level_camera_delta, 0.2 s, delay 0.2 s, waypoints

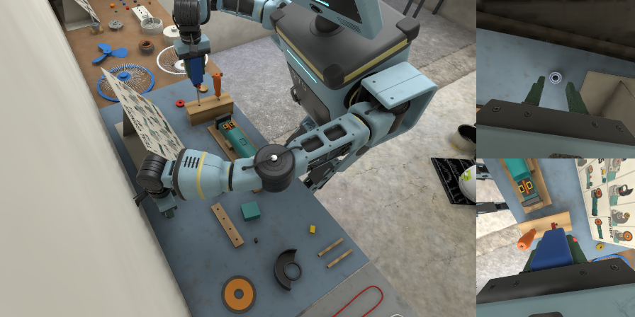R -136 630 844, 3 100 -5, -91 0 -42, 42. L -202 814 396, 0 100 0, -50 0 87, 42. Base. Camera 861, 2 81 59, 100 -3 0

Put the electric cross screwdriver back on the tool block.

R500509500500500500459 L499507499 B500500500
